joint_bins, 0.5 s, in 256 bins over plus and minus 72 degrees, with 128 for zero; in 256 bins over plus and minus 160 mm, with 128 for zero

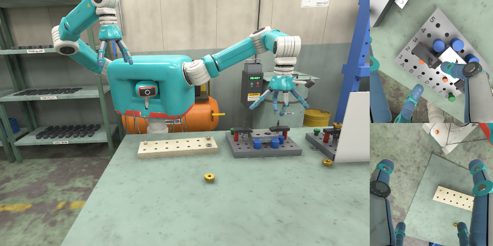R joints 121 20 -53 73 113 -115 -1, 352 41 320, 0 0 -100, 0 100 0, 126, tips 0 -73 123, 72 0 123, 0 72 123, -72 0 123. L joints 70 131 -76 102 -65 83 7, 249 638 138, 2 0 -100, 94 34 2, 39, tips 0 27 123, 96 0 108, 0 -26 123, -97 0 108. Torso joints 358. Base. Camera 1062 601 395, -87 -35 -36, -36 93 -4

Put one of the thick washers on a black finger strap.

128 128 128 128 128 128 128 255 128 128 128 128 128 128 128 128 128 128 128 128 130 121 143 154 128 130 132 80 128 128 128 128 128 128 128 128 128 128 128 128 128 128 128 128
